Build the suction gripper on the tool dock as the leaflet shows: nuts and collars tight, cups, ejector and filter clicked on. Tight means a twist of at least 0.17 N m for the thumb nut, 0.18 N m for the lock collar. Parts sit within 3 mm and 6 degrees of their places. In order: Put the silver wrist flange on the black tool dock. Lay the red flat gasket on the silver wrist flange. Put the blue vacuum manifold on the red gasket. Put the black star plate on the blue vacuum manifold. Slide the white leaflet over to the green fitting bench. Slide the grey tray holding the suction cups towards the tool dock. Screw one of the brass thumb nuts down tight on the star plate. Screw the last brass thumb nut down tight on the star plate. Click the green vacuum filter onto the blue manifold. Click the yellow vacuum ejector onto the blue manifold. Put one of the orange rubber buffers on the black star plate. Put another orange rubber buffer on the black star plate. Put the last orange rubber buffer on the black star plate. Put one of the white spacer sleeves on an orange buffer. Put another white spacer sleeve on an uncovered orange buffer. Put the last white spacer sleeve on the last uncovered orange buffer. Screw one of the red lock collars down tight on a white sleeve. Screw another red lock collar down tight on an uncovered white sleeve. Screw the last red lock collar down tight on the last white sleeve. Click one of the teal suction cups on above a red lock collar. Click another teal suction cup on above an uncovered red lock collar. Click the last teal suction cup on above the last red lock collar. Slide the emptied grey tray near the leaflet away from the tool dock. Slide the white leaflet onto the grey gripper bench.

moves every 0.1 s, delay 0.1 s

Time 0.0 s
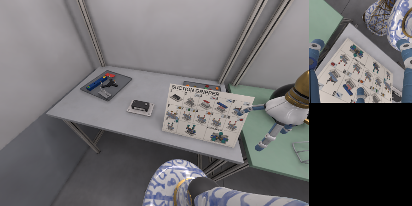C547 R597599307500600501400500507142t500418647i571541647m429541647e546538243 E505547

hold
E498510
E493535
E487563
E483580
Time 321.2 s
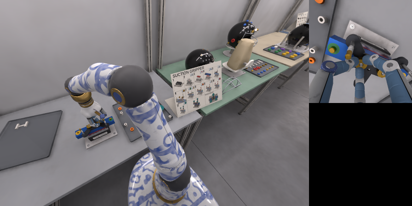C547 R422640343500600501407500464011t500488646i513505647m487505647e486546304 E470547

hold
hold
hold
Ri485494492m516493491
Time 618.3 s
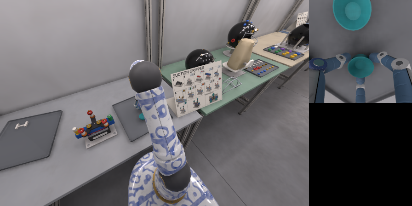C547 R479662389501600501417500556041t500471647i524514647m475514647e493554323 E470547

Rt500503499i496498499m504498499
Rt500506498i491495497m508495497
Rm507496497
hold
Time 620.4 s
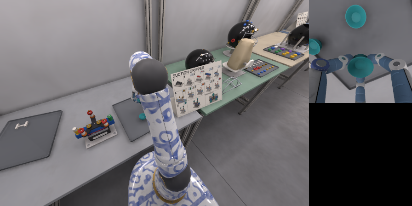C547 R476641388501600501410500543031t500476646i520511646m479511646e496548316 E470547

R481478490500477500500i491494497
R480484490500477500500i491495496m509495497
R480487490499477500500t500505498i493496496m507495497
R480489490499476500500t500503499i496497498m504497498
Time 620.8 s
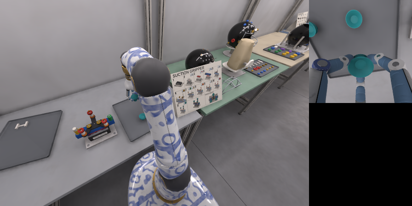C547 R467632384500600502400500510029t500477646i519511646m480511646e497546312 E470547

R481491490500476500500t500502500i498498499m502498499
R481492490500477500500t500501499i499498499m501499499
R480492491500477500500t500501500i499499500
R479492491500477500500i500499500m500499500
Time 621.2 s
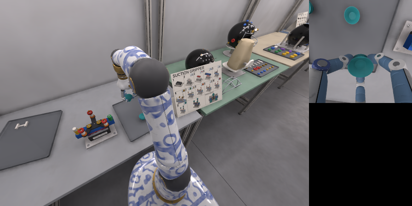C547 R459628380500600502404500474031t500476646i520511646m480512646e496545310 E470547

R478493490500477500500t500502499i498498499m502498499
R479494490500477500500t500503499i496498498m503498499
R480494490499477501500t500502499i497498499m502498499
R479494490499476501500m503498499
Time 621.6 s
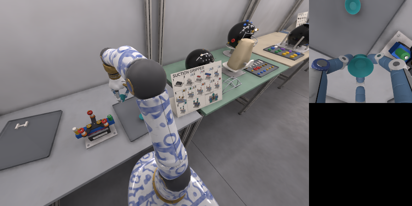C547 R449625376500600501419501441031t500476646i520511646m479512646e494546310 E470547

R479494491500476500500t500503499i497498499m503497499
R479494491500477500500
R479494490500477500500
R480494490500476501500t500502499m503498499
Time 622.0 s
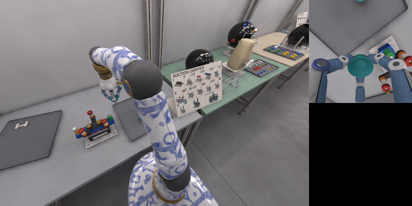C547 R440623372499600501445500417030t500476646i520511646m479511646e492547310 E470547

R480494489500476501500
R480495489500477500500i498498499m502499499
R479496488500477500500i497498499m503498499
R478497488500477500500t500503499i496497498m504498498
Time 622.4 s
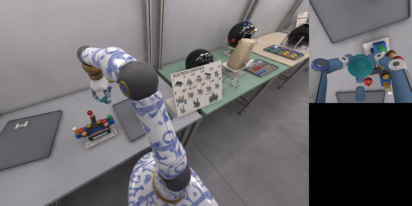C547 R430620367499600500478500402031t500476646i520511646m479511646e490548311 E470547

R477497488500476501500t500504499m505497498
R475498487500476501500i495497498e487505500
R474499486500477500500
R471501484500477500500
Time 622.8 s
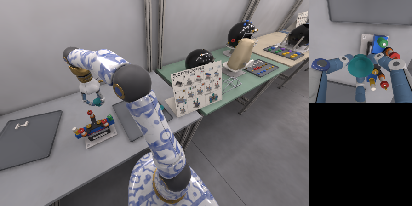C547 R420619361499600500514500401030t500476646i520511646m480511646e485550311 E470547

R470505484500478501500i496497498m504497499
R477506487500484501500t500503499i496498498
R485505491500490500500i497498499m503498499
R493503496t500502499
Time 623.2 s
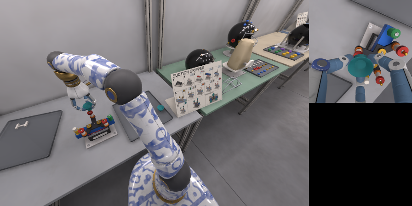C547 R408621355499600499541500409030t500477646i520511646m480511646e479554312 E470547

Ri498498499m502498499
R500499500500500501500
hold
R500500500t500503499i496498498m504498498
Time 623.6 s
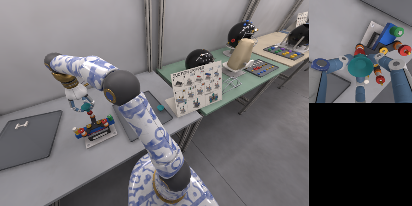C547 R407622354498600499544500410030t500476646i520511646m479511646e478555313 E470547

Rm504497498
R499501500t500504499
R499502501i495497498m505497498
R499503501t500505499i494497498m506496498
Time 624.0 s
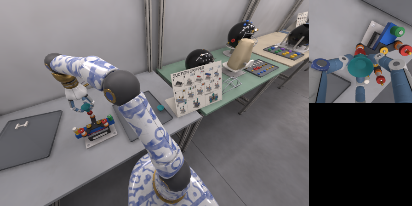C547 R407622354498600499543500410030t500476646i520511646m480511646e477555313 E470547

R500503501
R500503500t500504499i495497498m505497498
R500503500i497498499
R499503500t500501500i499499500m502499500
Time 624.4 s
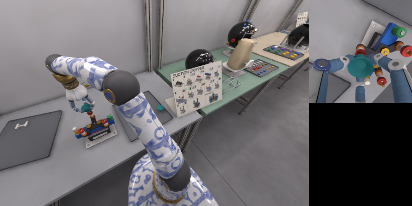C547 R406623355498600499543500410027t500478646i518510645m481510646e477555313 E470547

R499503500i500499500m501500500
Rt499500500
Ri500500501m500499500
Rt500499500m499500500
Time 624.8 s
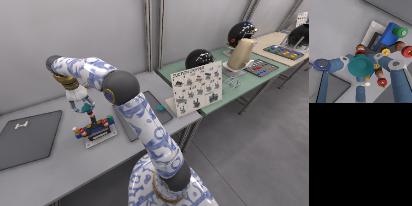C547 R406624355498600499543500410028t500478646i520510646m481511646e477555313 E470547

Rt500501499i498499499m501499499
Rt500504499i493496497m505496498
R500501500t500505498i492496496m507496497
Rt500507498i490495496m509495496
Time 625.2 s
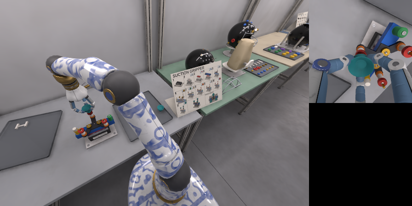C547 R406624355498600499543500410028t500478646i519510646m481510646e477555313 E470547

R500502501t500508497i488494495m511495495
R500503501i487493494m512494495
hold
R500501500
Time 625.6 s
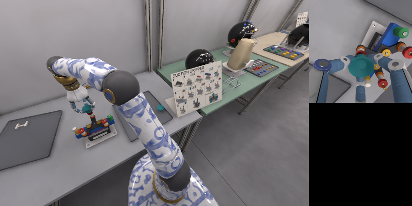C547 R406625355498600499543500410026t500480645i519510646m482510646e477555313 E470547

Rt500508497m512493494
R500501500t500509496i485492492m513493493
Ri485491492m514492493
Rm514493493
R500501500t500510496
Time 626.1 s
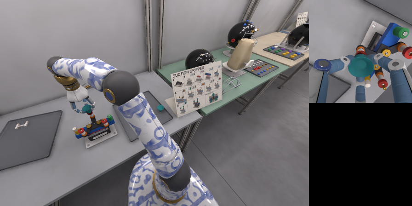C547 R406626355498600499543500410025t500479645i518510645m482510645e477555313 E470547

R500502500
R500503500m515493493
R501504499
hold
R500505500
Rt500512495i484492493m516493492
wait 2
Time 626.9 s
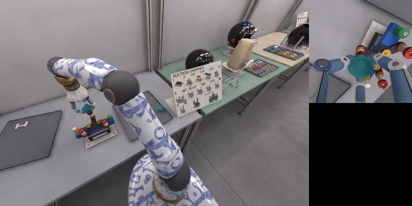C547 R406626355498600499543500410025t500479645i518510645m482510645e477555314 E470547

R500506500i484491492
R500507500
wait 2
R500504500
R500502500
R500500500
R500498501
R500497501
R500496500
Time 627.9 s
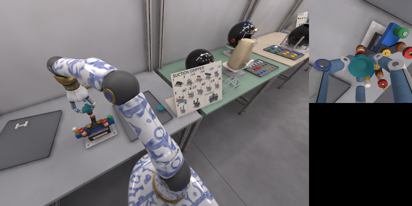C547 R407625355499600499543499410025t500480645i518510645m482510645e477555313 E470547

hold
Rt500510495i486491493m515492492
hold
Rt500509496i487491494m514493493
Rt500508496m513493493
R500499501i487492494
R500501501t500506497i490494495m510495495
Rt500502499i497498499m504498499
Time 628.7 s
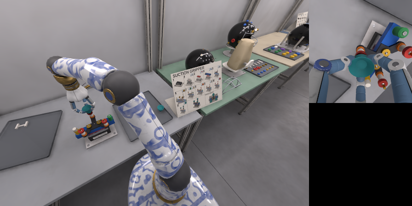C547 R406625355499600499543500410025t500480645i518511646m482511645e477555314 E470547

Rt500501500i500501500m500501500
Rt500499500i501501500m499501500
Rt500499500i502501500m499501500
Rt500498499i502501500m498501500
Rt500494500i506503500m495503500
Rt500486500i512507500m488507500
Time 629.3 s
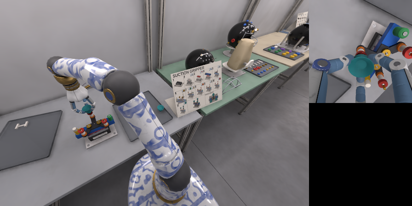C547 R406625355498600499543500410031t500477645i521512646m479512646e477555313 E470547

Rt500487501m488507500
Ri507504501m492504501
hold
hold
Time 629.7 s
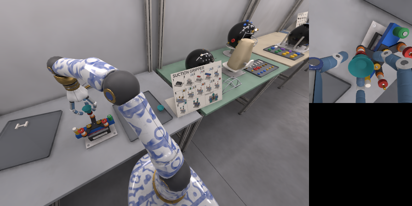C547 R406625355498600499543500410056t500464646i531518646m469518646e477555313 E470547

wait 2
R500489500
R503479501
R517479503500502500500
R532486506500503500500
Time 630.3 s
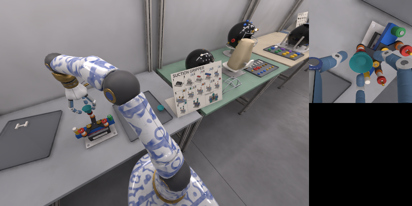C547 R408620355498600499543500410058t500463646i532518647m468518647e480553312 E470547

R540493508500504500500
R542500509500505499500
R542505508500505499500
R543507507500505499500
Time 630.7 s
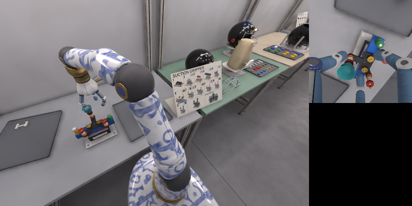C547 R423618358498600500538500407058t500463646i532518647m468518647e488548309 E470547

R543509507500506500500
R542512507500506500500
R542514508500506499500
R541514507500506499500
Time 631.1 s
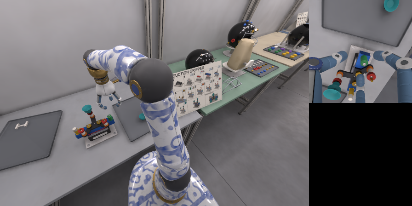C547 R442622361498600500530501404058t500463646i532518647m468518647e499542304 E470547

R540515506500506499500
R541516506500506500500
R539518506500506500500
R536521506500506499500
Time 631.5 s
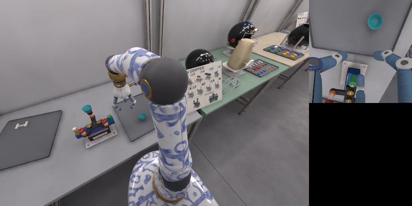C547 R462630365498600500520501402058t500463646i532518647m468518647e506540300 E470547

R533525505500506499500
R529529504500505500500
R522534503500503500500
R515536502500502499500
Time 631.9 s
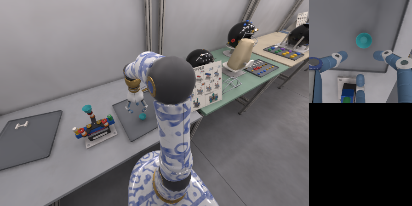C547 R474640367498600500512500401058t500463646i532518647m468518647e507540301 E470547

R509530501
R504521500
R501510500
hold
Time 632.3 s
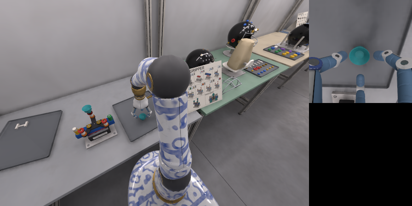C547 R479653367499600500510500401058t500463646i532518647m468518647e506542307 E470547

hold
hold
R500502501
R500506502
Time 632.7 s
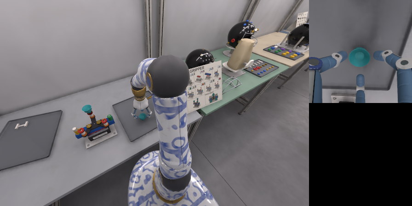C547 R479654367499600500510500401058t500463646i532518647m468518647e506542307 E470547

R501508502
R501509501i499500500m501500500
R501510501t500501501
R500511501t500502501i497498500m503498500
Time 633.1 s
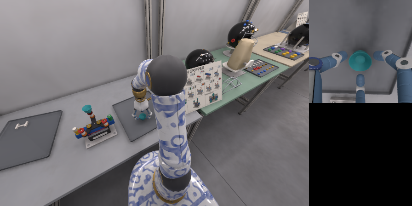C547 R479658368499600500510500401058t500463646i532518647m468518647e506543309 E470547

R500509500t500501500i497498499m503498499
R500505500t500507498i490494497m510494497
R500502500t500503499i497498499m503498499
Rt500508498i492496498m508496498
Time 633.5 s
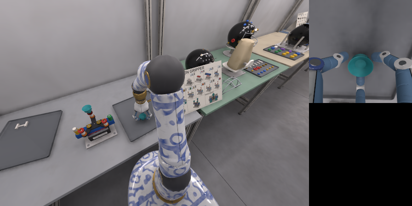C547 R479661368499600500510500401045t500467646i526515645m474515645e505544312 E470547

R500500500t500499501i504502502m497502502
hold
hold
Rt500502500i498499500m502499500
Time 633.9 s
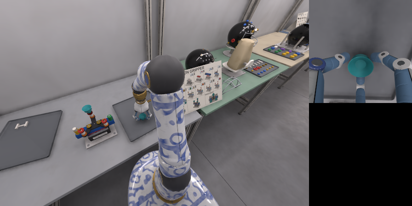C547 R479661368499600500510500401048t500468646i528516647m473516647e505544312 E470547

Rt500505500i495497500m505497500
hold
Rt500504500i496497500m504497500
Rt500501500i498499499m502499499
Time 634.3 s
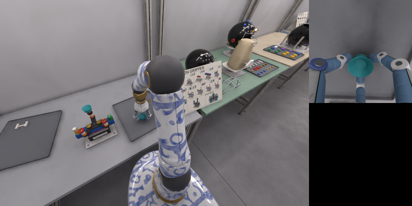C547 R479661368499600500510500401038t500472646i523513647m477513647e505544312 E470547

Rt500505499i494497498m506496498
Rt500501500i499500500m501500500
Rt500503499i496498499m505498499
Rt500505498i492496497m508496497
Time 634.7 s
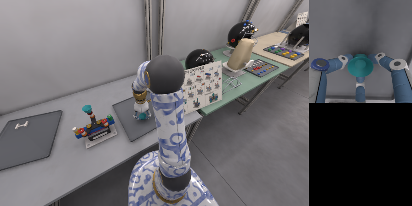C547 R479661368499600500510500401033t500475646i521512646m479512646e505544312 E470547

Rt500507497i489494495m511494495
Ri491495496m509495496
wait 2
Ri491495496m509495496
R500499500
R501498500
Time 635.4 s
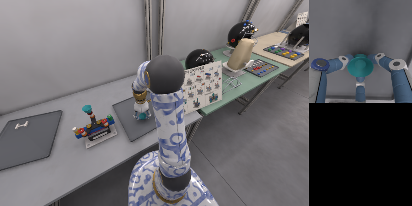C547 R479661368499600500510500401029t500477645i520511646m481511646e505544312 E470547

R501497500
R500497500
R500494500
R500486500
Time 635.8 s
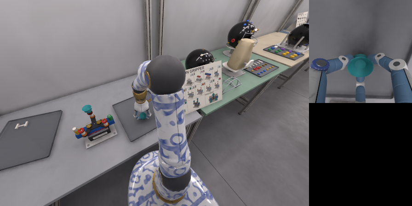C547 R479659368499600500510500401029t500477645i520511645m481511646e506544311 E470547

R498478500
R496470497
R494464495500499500500
R489463492500497500500
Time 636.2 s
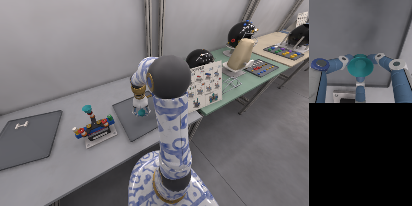C547 R478649367499600500510501401029t500477645i519511645m481511646e507542306 E470547

R484465490499496500500
R479468488499496500500
R476470487500496500500
R474472485499495500500
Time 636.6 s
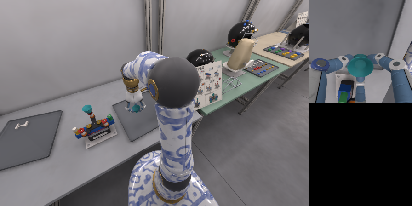C547 R470634363499600500516501401029t500477645i519511645m481511646e508539297 E470547

R473474484499495500500
R471478484500495500500
R469483483500495500500
R468487482499495500500
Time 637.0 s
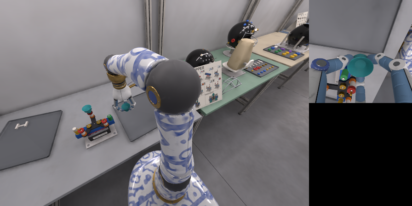C547 R458623356499600501524501403029t500477645i519511645m481511646e507538293 E470547

R466488481499494500500
R465490481499494501500
R464492481500495501500
R466495480500495500500
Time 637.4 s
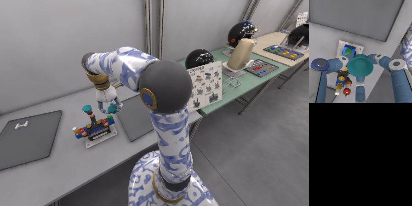C547 R443618347499600500532500405029t500477645i519511645m481511646e504539294 E470547

R466496480500495500500
R466498481499496501500
R464500480500496501500
R465502480500497501500
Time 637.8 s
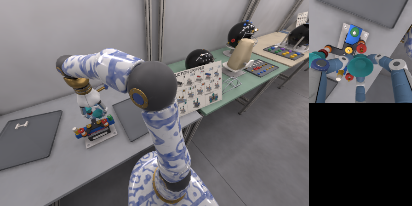C547 R426617337499600500539500408029t500477645i519511645m481511646e496541298 E470547

R465504479500497501500
R467506481500497500500
R469507482e478509503
R476507486500498501500
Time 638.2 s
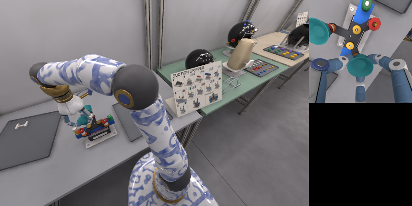C547 R411620329499600500542500409029t500477645i519511645m481511646e487545300 E470547

R485506491
R493503496
hold
hold
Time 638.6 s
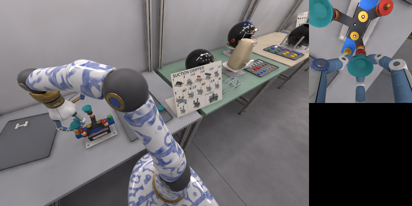C547 R407621326499600500544500410029t500477645i519511645m481511646e484546301 E470547

hold
R500501499
R500502498
hold
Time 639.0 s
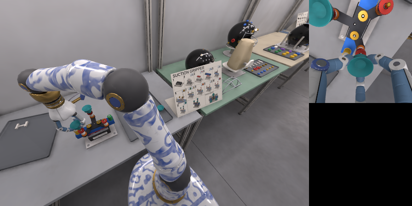C547 R407622326498600500544500410029t500477645i519511645m481511646e484546301 E470547

hold
R500500500
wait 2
R501501500
R501503500
R500503500
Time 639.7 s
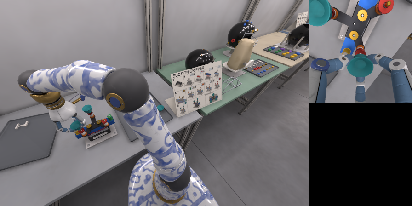C547 R407622326498600500544500410029t500477645i519511645m481511646e484546301 E470547

R500503500
R500504500
R500504500
hold
